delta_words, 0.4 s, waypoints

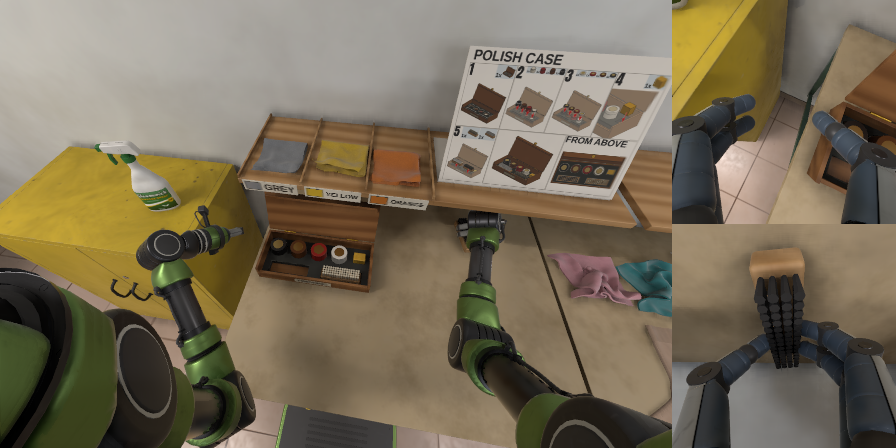R 473 785 546, -3 88 47, -100 0 -5, 24, tips 0 -20 145, 12 21 146, -12 21 147. L -338 660 456, -13 74 66, 98 0 20, 56, tips 0 37 145, 12 -36 147, -12 -36 147. Base. Camera 1631, 0 80 59, 100 0 0

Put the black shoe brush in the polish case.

R left 7 up 18 near 112 tipaway 1 ccw 4 close 15t500512496i500491497m500489497 L right 0 close 1t500499500i500500500m500500500
